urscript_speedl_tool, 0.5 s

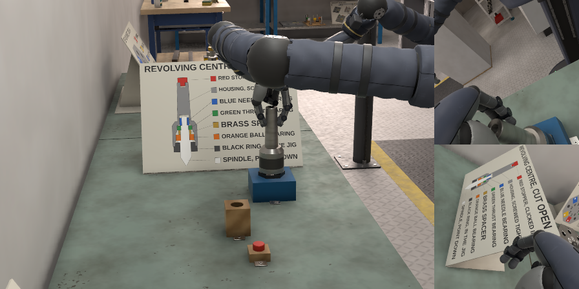R 278 391 1725, 0 100 0, -92 0 38, 47, tips 15 16 124, 24 78 126, 6 78 125, -10 40 66, -21 39 59. L 113 427 1496, 0 100 1, -97 0 -26, 21, tips 16 -29 125, 24 -65 126, 6 -65 125, -10 -43 56, -22 -42 51. Base. Camera 609, -1 31 95, 100 3 0

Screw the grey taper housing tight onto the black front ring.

speedl(in_tool([0.000, 0.000, 0.000, 0.00, 0.00, 0.00]), a=5) # right
rq_move(131) # right
set_thumb([0.000, 0.000, 0.000]) # right
set_index([0.000, 0.000, 0.000]) # right
set_middle([0.000, 0.000, 0.000]) # right
set_ring([0.000, 0.000, 0.000]) # right
set_little([0.000, 0.000, 0.000]) # right
speedl(in_tool([0.001, 0.000, 0.000, 0.00, 0.00, 1.00]), a=5) # left
rq_move(238) # left
set_thumb([-0.003, 0.001, -0.001]) # left
set_index([0.000, 0.000, 0.000]) # left
set_middle([0.000, 0.000, 0.000]) # left
set_ring([0.000, 0.000, 0.000]) # left
set_little([0.000, 0.000, 0.000]) # left
set_base([0.000, 0.000, 0.000])
